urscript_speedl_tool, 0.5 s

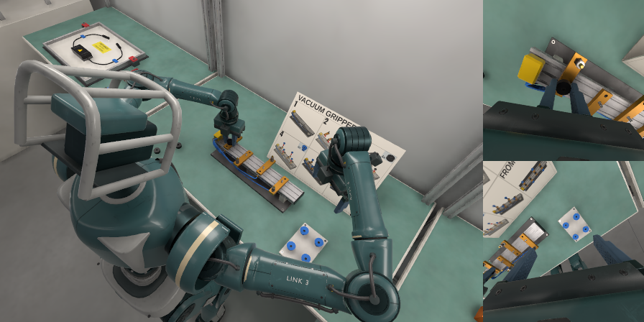R 240 647 387, 0 100 0, 33 0 -94, 110. L -42 829 728, 0 100 0, 89 0 -45, 26. Base. Camera 923, 0 80 60, 100 0 0

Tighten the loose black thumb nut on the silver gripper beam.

speedl(in_tool([0.000, 0.000, 0.000, 0.00, 0.00, 0.00]), a=5) # right
rq_move(0) # right
speedl(in_tool([0.000, 0.000, 0.000, 0.00, 0.00, 2.08]), a=5) # left
rq_move(255) # left
set_base([0.000, 0.000, 0.000])
